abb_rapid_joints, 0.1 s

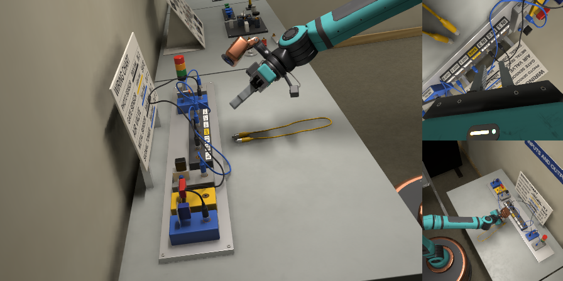R joints 35 -9 124 75 31 -56, 641 -271 127, 87 -1 -50, 29 82 50, 27. Camera 1005 703 627, -24 -83 -50, -93 35 -14
MoveAbsJ [34.9,-8.7,124.2,74.5,30.8,-56.1], vmax, fine, tool0;
g_MoveTo 27.4;

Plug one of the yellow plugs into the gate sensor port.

MoveAbsJ [35.5,-9.4,123.7,68.7,32.9,-38.7], vmax, fine, tool0;
